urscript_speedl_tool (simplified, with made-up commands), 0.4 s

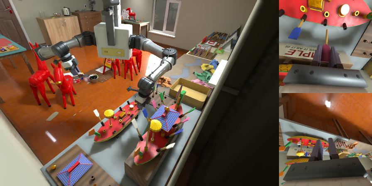R -419 472 809, 25 96 10, -3 -10 99, 20. L 37 592 623, -10 99 7, 59 0 81, 23. Base. Camera 1552, 3 62 79, 100 -4 0

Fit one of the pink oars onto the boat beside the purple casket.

right: speedl(in_tool([0.000, 0.000, 0.000, 0.00, 0.00, 0.00]), a=5)
right: rq_move(200)
left: speedl(in_tool([0.014, -0.022, 0.047, -0.01, 0.03, 0.00]), a=5)
left: rq_move(252)
set_base([0.000, 0.000, 0.000])
